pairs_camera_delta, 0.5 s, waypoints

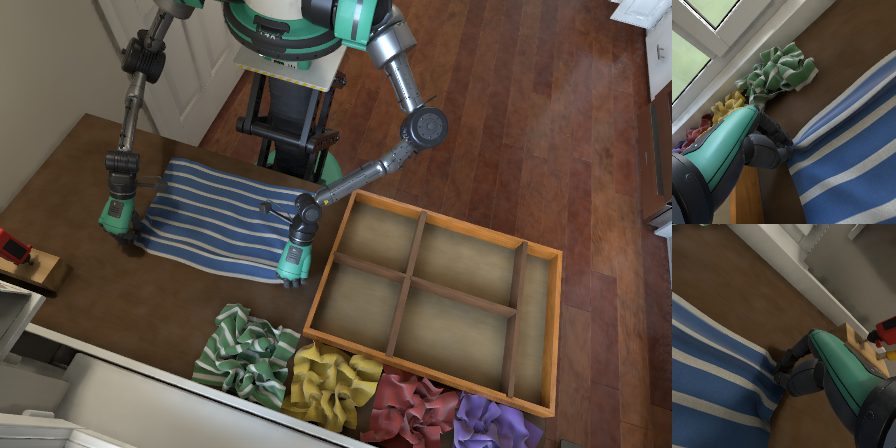R -537 35 1091, -7 47 88, -30 83 -47, 0, tips 16 38 123, 22 43 123, 8 48 125, -10 43 56, -22 42 51. L -125 138 1068, -7 47 88, 30 -83 47, 0, tips 14 -38 125, 20 -52 126, 4 -51 125, -13 -47 122, -28 -49 110. Base. Camera 1764, 7 -47 -88

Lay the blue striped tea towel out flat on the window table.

R: position x=+1 y=-11 z=-19 thumb thumb_x=+2 thumb_y=+19 thumb_z=-7 index index_x=-2 index_y=-6 index_z=-3 middle middle_x=-3 middle_y=-11 middle_z=-6 ring ring_x=+0 ring_y=+0 ring_z=+0 little little_x=+0 little_y=+0 little_z=+0 | L: position x=+3 y=-11 z=-19 rotation rx=-0.1 ry=+0.0 rz=+0.1 thumb thumb_x=+3 thumb_y=-25 thumb_z=-10 index index_x=-1 index_y=+14 index_z=-6 middle middle_x=+0 middle_y=+6 middle_z=-3 ring ring_x=+0 ring_y=+0 ring_z=+0 little little_x=+0 little_y=+0 little_z=+0 | base forward=+0 left=+0 turn_left=+0.0
